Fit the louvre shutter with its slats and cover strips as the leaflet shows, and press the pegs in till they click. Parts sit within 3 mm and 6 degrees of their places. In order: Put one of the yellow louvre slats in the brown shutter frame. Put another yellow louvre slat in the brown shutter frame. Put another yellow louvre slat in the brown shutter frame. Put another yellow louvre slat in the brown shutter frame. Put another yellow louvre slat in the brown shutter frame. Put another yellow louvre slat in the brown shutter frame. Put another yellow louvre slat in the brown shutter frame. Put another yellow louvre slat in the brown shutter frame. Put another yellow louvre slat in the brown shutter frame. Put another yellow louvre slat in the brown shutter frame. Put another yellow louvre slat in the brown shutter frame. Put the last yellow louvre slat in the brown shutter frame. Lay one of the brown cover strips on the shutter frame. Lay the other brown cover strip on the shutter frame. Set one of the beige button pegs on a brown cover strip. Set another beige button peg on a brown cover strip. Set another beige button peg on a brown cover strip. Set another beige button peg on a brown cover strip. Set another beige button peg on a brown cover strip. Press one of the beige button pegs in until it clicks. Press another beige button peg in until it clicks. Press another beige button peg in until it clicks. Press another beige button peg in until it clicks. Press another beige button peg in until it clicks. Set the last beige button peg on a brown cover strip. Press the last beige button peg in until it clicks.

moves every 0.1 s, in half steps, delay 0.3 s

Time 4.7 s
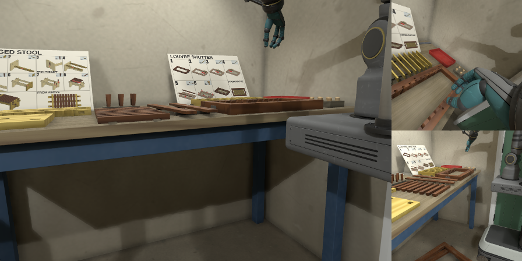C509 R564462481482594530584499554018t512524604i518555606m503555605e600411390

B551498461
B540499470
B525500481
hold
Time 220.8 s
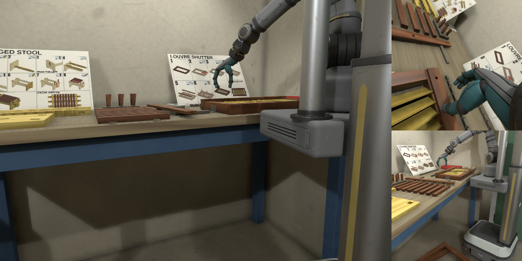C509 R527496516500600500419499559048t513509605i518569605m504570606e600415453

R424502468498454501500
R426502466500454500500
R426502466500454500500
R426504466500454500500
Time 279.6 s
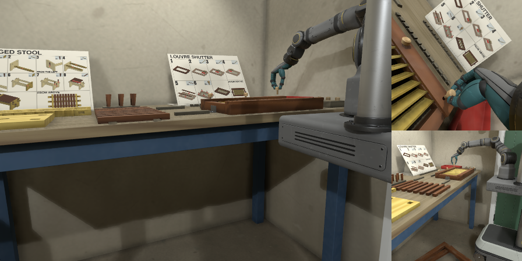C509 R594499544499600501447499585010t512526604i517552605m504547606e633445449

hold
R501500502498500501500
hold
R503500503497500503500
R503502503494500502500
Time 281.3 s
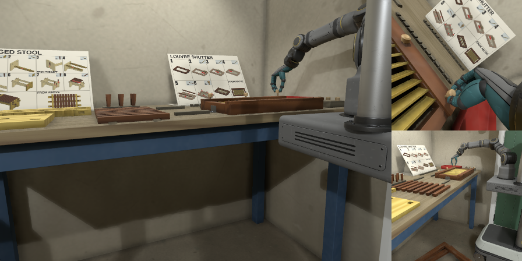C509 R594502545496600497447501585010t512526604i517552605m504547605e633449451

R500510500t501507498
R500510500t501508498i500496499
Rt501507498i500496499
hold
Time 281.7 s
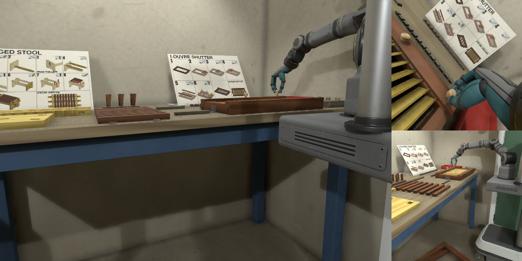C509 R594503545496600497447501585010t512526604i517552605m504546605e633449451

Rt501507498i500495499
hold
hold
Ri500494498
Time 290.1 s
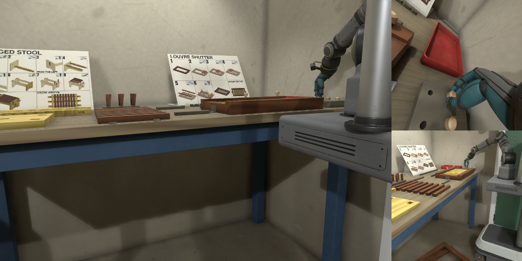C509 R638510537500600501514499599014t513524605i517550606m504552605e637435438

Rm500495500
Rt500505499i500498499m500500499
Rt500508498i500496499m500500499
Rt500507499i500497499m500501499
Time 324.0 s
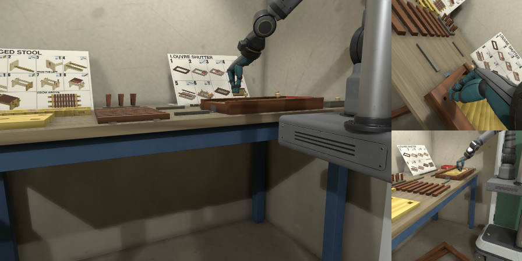C509 R533500466500600501447499585000t511535605i518541605m504541605e602411406

R563470527500508500500i500517500m500513499
R584480536500512500500i500512498
R594492541500516500500i500506498m500503500
R599498544500518500500i500502499e560514490
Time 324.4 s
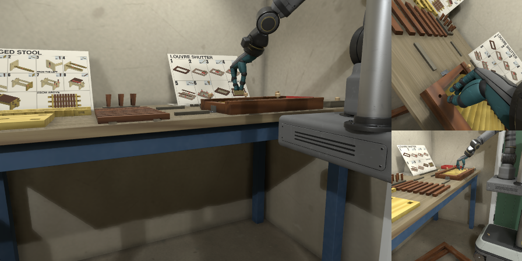C509 R537497467500600501447499585015t512525605i518551608m503554606e609412408

R600502543500520500500
R602504541502520499500
R603504543502520499500
R605506544502520499500
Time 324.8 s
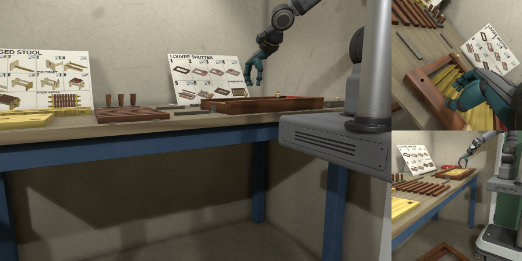C509 R552494474499600501455499589030t512518605i518561605m503561605e622414409

R604506547500520500500
R604506547499520498500
R604504547499520498500
R604502547500520500500
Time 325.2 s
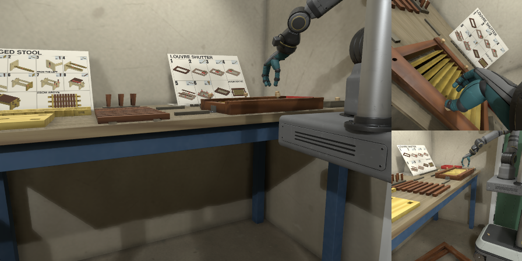C509 R569495481499600501465499594031t512518605i518561605m503561605e631417406

R604500547502520499500
R603500546502520499500
R604500547502520499500
R604500547500520500500
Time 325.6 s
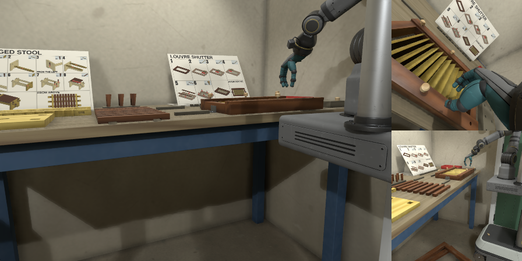C509 R587496489500600501477499597031t512518605i518561605m503561605e636419404

R604500550500520500500
R603500548502520499500
R604500547502520499500
R606500546502520499500
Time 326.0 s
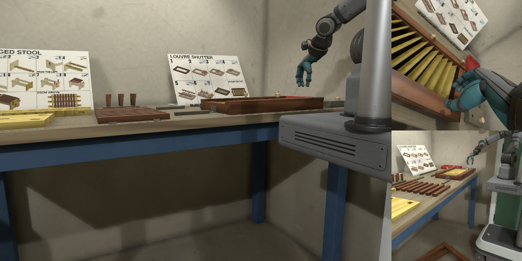C509 R605496497499600501488498599031t512518605i518561605m503561605e640422404

R607502547500520500500
R604504550502520499500
R602508547502518499500e526530530
R592512542502518499500e525530529
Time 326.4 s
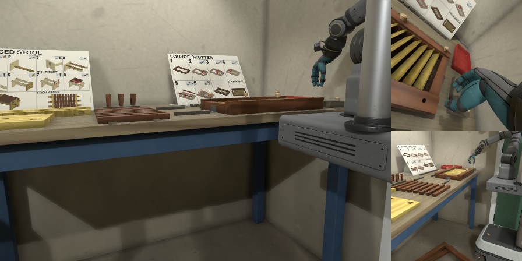C509 R623496505500600502500498600031t512518605i518561605m503561605e644424407

R569524530
R543534519500508497500
R521542509
R510546505
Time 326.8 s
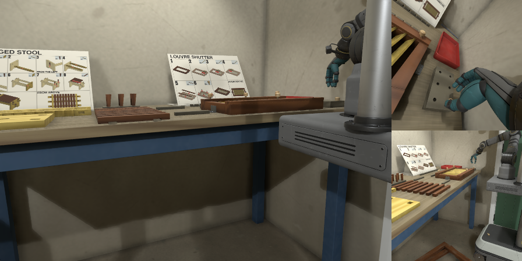C509 R642498514500600502512498599031t512518605i518561605m503561605e649431413

R504542502
R501534502
R500526500
R498520501
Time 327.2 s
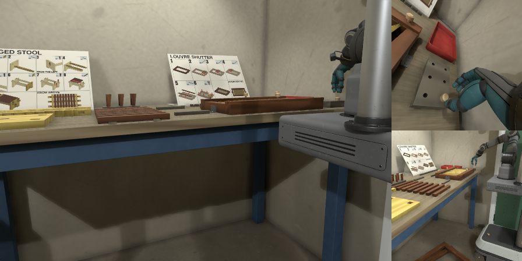C509 R647504516501600502514498599031t512518605i518561605m503561605e650432415

R498514501
R498510501
hold
hold
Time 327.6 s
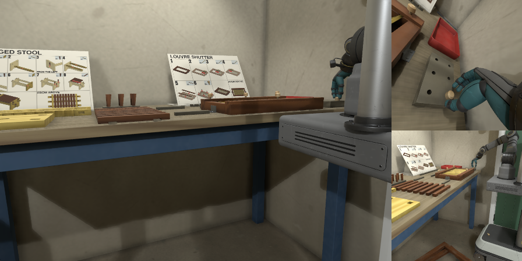C509 R647509516501600502515498599031t512518605i518561605m503561605e650433417

hold
hold
R498498501
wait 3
Rt500505500i500497500m500497500
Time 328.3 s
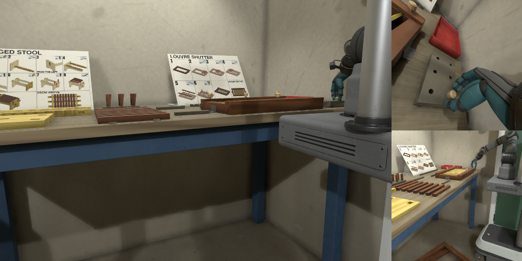C509 R647510516501600502515498599031t512518605i518561605m503561605e650433417

Rt500507500i500495500m500495500
Ri500495500m500495500
Rt500506500i500495500m500495500
Rt500506500i500495500m500495500
Rt500506500i500495500m500495500
Rt500501499i500495500m500495500
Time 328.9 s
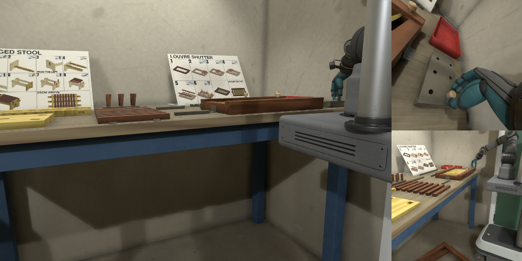C509 R647510516501600502515498599020t513524605i518557605m503557605e650433417

Ri500494500m500495500
Ri500499500
Rt501509498i500497499m500500499
R500500500t501514497i499496498m500500499
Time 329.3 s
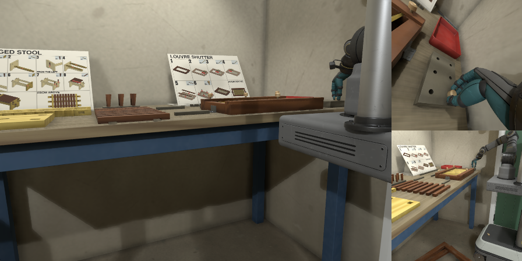C509 R647510516501600502515498599013t513526605i518552606m503551606e650433417

Ri499495498
Ri499494498m500497499
Rt501510498
hold
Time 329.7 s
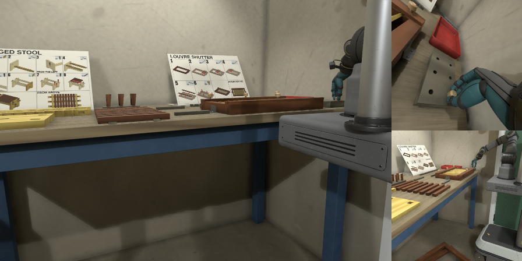C509 R647510516501600502515498599012t513527605i518552606m503551605e650433417

Rt501510497
hold
R500498500
R500496500
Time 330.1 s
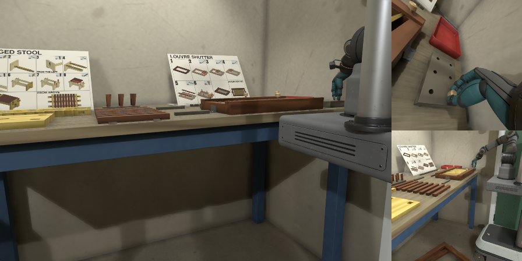C509 R647510516501600502515498599011t512528605i518552606m503551606e650433417

R500492500
R498488501
R498486501
R498486501
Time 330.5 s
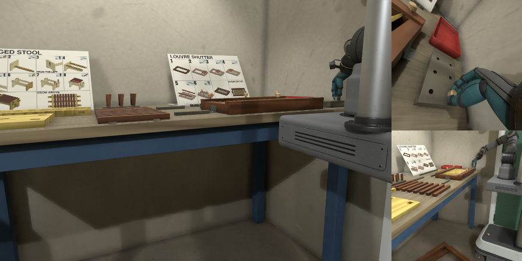C509 R647510516501600502515498599011t513528605i518552606m503551606e650433417

R500488500
R500490500
hold
hold
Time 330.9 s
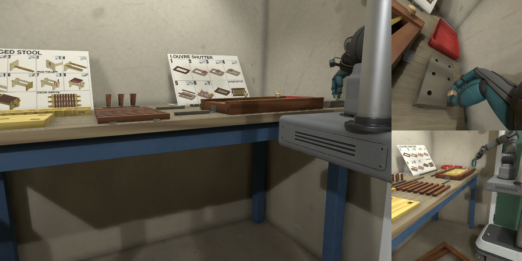C509 R646508516501600502514498599011t512528605i518552606m503551606e649432416

hold
hold
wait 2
Rt500497500i500499500m500499500
Ri500499500m500499500
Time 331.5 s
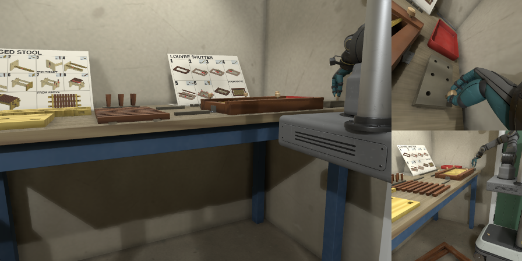C509 R646507516501600502515498599011t512528605i518552606m503551606e649432416

Ri500499500m500499500
Rt500499499m500501500
Rt501500499i500501500
Rt501501499
Rt501502500i500501500m500499500
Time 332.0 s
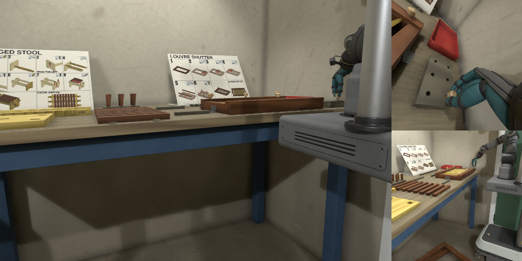C509 R646507516501600502515498599014t512525605i518552606m503551606e649432416

Rt500501501i500499500m500499500
Ri500499500
Rt499501501
Rt500502500
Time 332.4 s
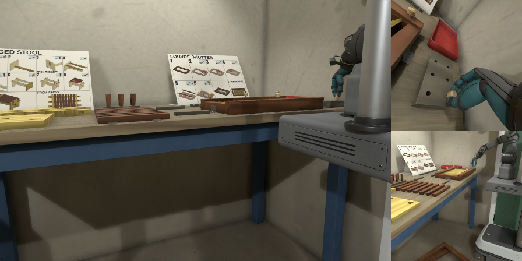C509 R646507516501600502515498599015t513525604i518553606m503552606e649432416

Rt500503500
Rt500503499
Rt500501499
R498502501t500499499
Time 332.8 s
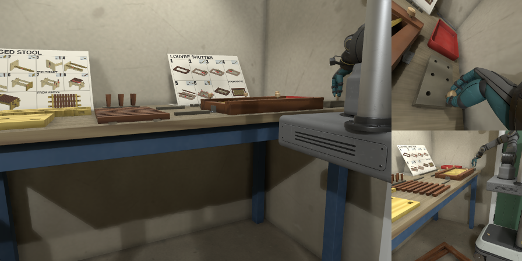C509 R646507516501600502515498599014t513525605i518552606m503551606e649432416

R498506501
R498510501e507508502
R501512502e507508502
R500514500t500501500
